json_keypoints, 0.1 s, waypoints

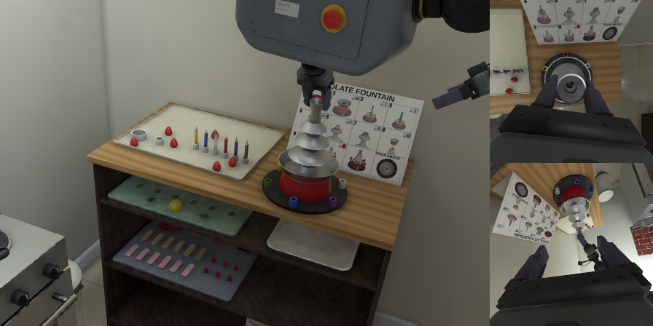R 377 -182 429, 7 76 -64, -100 9 0, 94. L 379 170 311, 41 -1 -91, -3 -100 0, 51. Base. Camera -896 -429 861, 73 48 -49, 58 -81 7
{"right": {"points": [368.2, -273.5, 506.3, 433.4, -186.9, 429.5, 319.9, -176.9, 428.9]}, "left": {"points": [329.2, 171.1, 420.0, 377.6, 134.7, 310.5, 379.8, 205.1, 310.8]}, "base": [0.0, 0.0, 0.000]}

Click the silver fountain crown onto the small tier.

{"right": {"points": [367.9, -273.5, 505.6, 433.1, -187.4, 428.2, 319.6, -176.6, 428.5]}, "left": {"points": [329.2, 171.1, 414.0, 377.7, 139.6, 304.5, 379.6, 200.2, 304.7]}, "base": [0.1, -0.1, 0.000]}
